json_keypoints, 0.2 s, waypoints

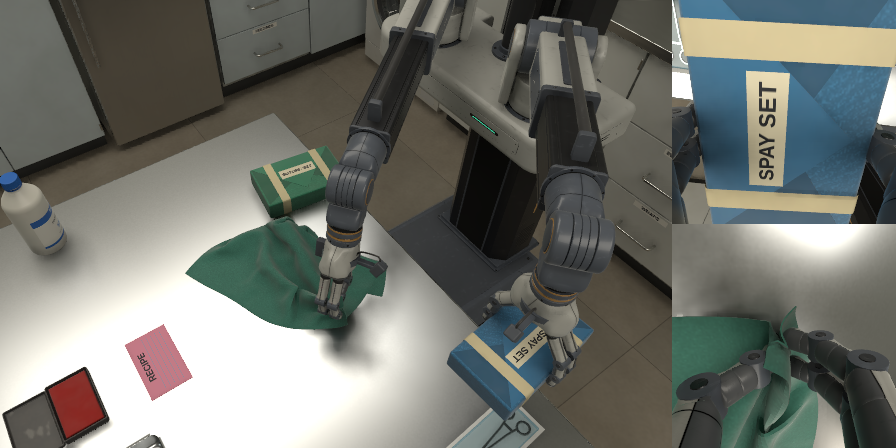R 665 289 926, 28 22 -93, 82 46 35, 0, tips 0 -7 144, 12 7 145, -12 6 145. L 511 561 1051, 0 0 -100, 9 -100 0, 109, tips 0 65 146, 12 -61 148, -12 -61 148. Camera 963 734 1810, -36 -53 -77, -82 57 0
{"right": {"points": [631.8, 263.1, 1038.2, 657.3, 284.9, 922.5, 673.6, 294.1, 929.6], "thumb": [0.0, -6.7, 143.7], "index": [11.5, 6.7, 145.4], "middle": [-11.5, 6.4, 145.0]}, "left": {"points": [510.8, 561.0, 1171.2, 516.8, 496.8, 1051.2, 505.3, 625.2, 1051.2], "thumb": [0.0, 64.7, 146.5], "index": [11.5, -61.4, 147.6], "middle": [-11.5, -61.3, 147.5]}}

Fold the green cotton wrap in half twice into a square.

{"right": {"points": [632.0, 280.4, 1034.2, 661.5, 306.5, 920.4, 677.5, 315.4, 928.4], "thumb": [0.0, 1.3, 139.5], "index": [11.5, 0.4, 142.8], "middle": [-11.5, -0.5, 142.0]}, "left": {"points": [510.6, 560.7, 1173.0, 516.1, 504.2, 1053.0, 505.9, 617.3, 1053.0], "thumb": [0.0, 51.7, 148.7], "index": [11.5, -48.7, 148.6], "middle": [-11.5, -47.9, 149.4]}}
